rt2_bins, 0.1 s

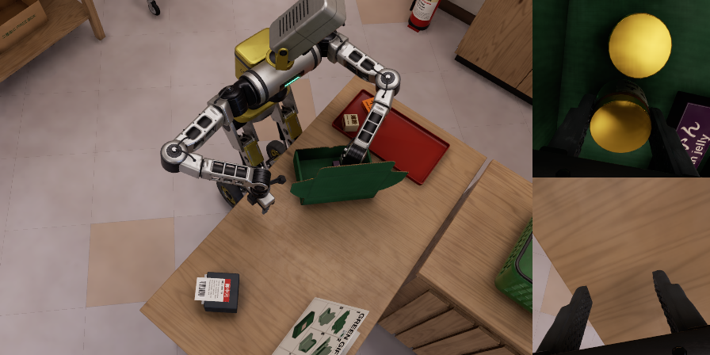R 336 -335 872, 0 0 -100, 100 0 0, 60. L 460 -7 838, 0 0 -100, -84 55 0, 51. Base. Camera 817 -807 2448, -31 32 -90, 65 76 5

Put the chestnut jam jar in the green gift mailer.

0 128 128 128 128 128 128 115 128 128 128 128 128 128 103 128 128 128
